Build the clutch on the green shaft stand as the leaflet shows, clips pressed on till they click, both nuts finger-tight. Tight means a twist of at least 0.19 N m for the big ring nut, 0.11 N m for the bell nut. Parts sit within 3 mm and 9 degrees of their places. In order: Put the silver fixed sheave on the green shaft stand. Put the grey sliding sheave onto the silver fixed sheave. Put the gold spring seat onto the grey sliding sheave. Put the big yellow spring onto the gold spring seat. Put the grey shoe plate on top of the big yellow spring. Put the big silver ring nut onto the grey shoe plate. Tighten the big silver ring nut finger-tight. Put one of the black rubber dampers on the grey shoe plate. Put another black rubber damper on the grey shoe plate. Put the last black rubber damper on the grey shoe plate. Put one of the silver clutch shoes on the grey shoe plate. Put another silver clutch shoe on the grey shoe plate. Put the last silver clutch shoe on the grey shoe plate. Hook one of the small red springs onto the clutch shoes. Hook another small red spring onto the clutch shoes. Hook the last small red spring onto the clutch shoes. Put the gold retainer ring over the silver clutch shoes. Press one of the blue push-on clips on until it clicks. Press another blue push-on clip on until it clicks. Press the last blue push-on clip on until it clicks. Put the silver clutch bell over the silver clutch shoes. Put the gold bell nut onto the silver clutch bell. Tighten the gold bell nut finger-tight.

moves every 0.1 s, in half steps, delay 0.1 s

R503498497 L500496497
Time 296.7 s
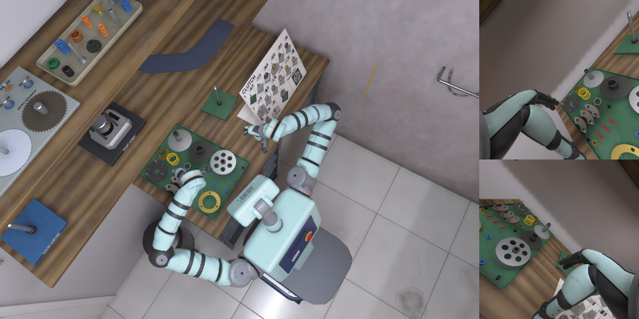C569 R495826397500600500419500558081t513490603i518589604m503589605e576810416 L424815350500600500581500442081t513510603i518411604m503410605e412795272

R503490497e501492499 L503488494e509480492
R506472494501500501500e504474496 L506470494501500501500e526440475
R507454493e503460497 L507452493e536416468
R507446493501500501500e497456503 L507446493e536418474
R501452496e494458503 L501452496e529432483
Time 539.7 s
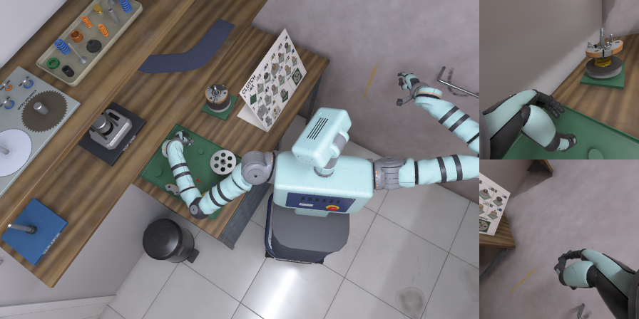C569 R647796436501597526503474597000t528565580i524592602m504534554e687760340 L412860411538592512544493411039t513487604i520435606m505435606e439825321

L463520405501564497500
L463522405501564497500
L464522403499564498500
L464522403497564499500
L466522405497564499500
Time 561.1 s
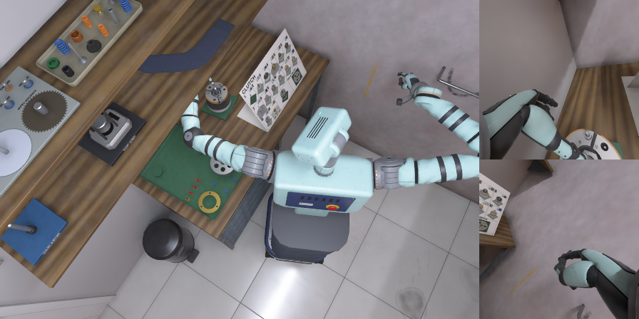C569 R647796436501597526503474597000t528565580i524592602m504534554e687760340 L443833486537593502522493403060t512510603i513411604m505463563e433805390

hold
L497506473500504500500t500497501i499507501
L492516445501510502500t500492501i499514494
L485524423501514502500t501490497i500517488
L482530408499516503500t500488492i500512488e477514422
L481534402499518503500t500489487i501509492
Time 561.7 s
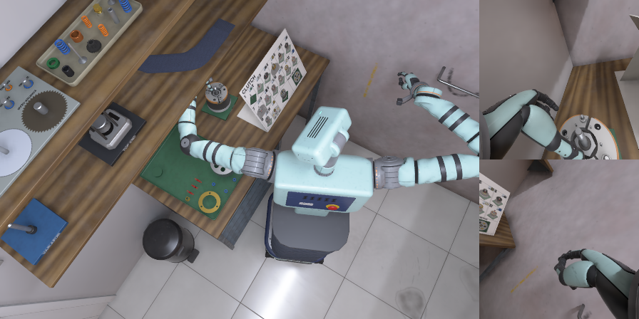C569 R647796436501597526503474597000t528565580i524592602m504534554e687759340 L441838474536593500514494401042t513501603i513429596m505463563e427807376

L482534404499520503500t500490489i501510498
L483536403498520501500t500489493i501510499
L483536403498518501500t501490497i502512500
L482534404499518503500t501490499i501505500
L482534404498518504500t501490500i500505500e508522425
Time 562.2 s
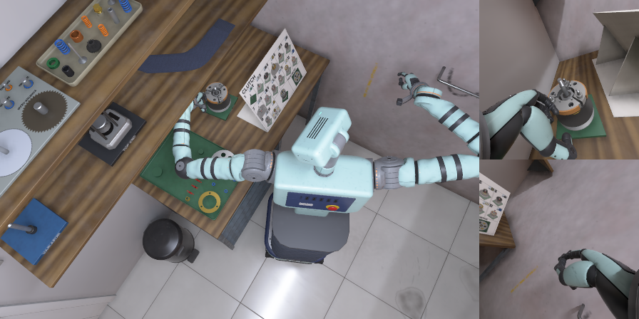C569 R647796436501597526503474597000t528565580i524592602m504534554e687760340 L435848448533594495497495400019t513485591i515444592m505463563e425811352

L482534401497520502500i500503500
L482534401498520501500t501494500
L482534404499518503500t500501499i501506498m500500499
L482534404499518503500i500501500m500500499
L483534403499520503500t500499500m500500501
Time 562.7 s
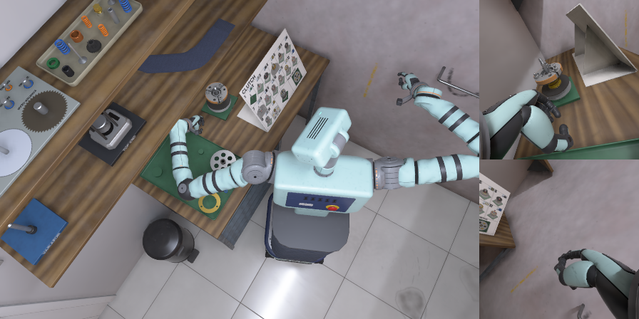C569 R647796436501597526503474597000t528565580i524592602m504534554e687760340 L430858422529595490481495402008t514476591i515449591m505463562e430816332

L483534403499520503500t501494498i501504498m500500499
L482534404498518504500t500499500i500499500m500500501
L482536404498518504500t500499500e529510450
L483536403498518501500m500500501e531512453
L482534404498518501500
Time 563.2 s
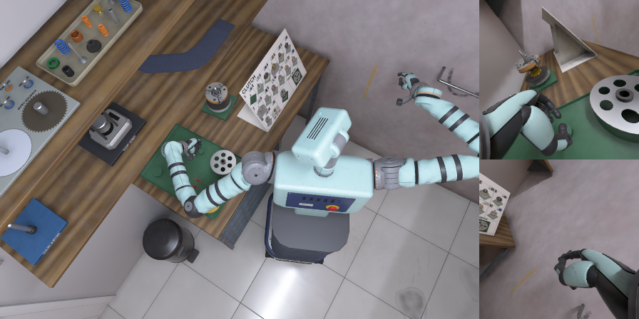C569 R647796436501597526503474597000t528565580i524592602m504534554e687760340 L424868396524596485464495407006t514474590i515448591m505463563e437819317

L482534404499520503500
L483536406499518503500
L488540424498514504500
L492538448498510501500
L496522472498506501500
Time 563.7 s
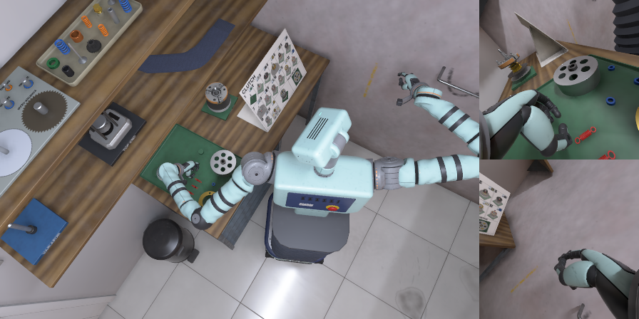C569 R647796436501597526503474597000t528565580i524592602m504534554e687760340 L420877374520596482452494413006t514474590i515448591m505463563e443820309

L499506491
hold
hold
hold
hold
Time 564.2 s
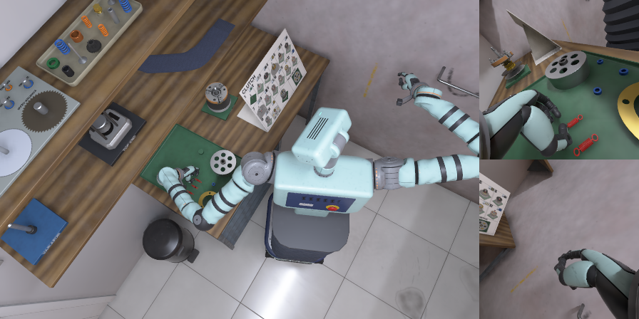C569 R647796436501597526503474597000t528565580i524592602m504534554e687760340 L419881371519596481450493414006t514474590i515448591m505463563e444821308

L498498501
L499498503
hold
hold
hold
L502510499
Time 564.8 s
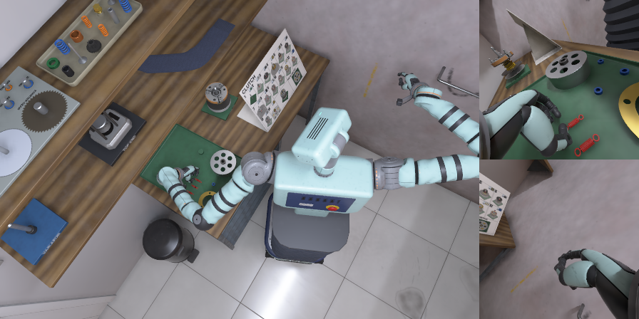C569 R647796436501597526503474597000t528565580i524592602m504534554e687760340 L419881371519596481450493414006t514474590i515448591m505463563e444821309

L503522498
L502524499
L500518500500502500500
L500512500
L502508499
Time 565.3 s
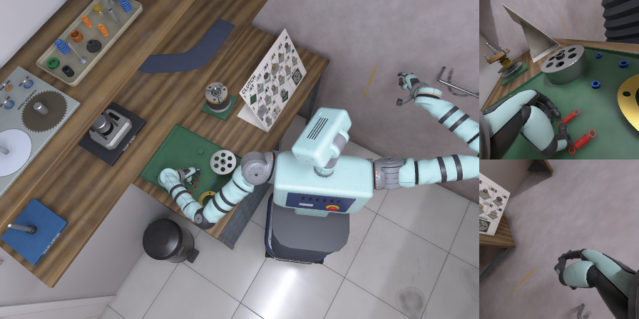C569 R647796436501597526503474597000t528565580i524592602m504534554e687760340 L419887371519596481449493414006t514474590i515448591m505463563e445824311

hold
hold
Li499499501
hold
L499500498
Li499498502
L499498498
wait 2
Lt500497500i500502501
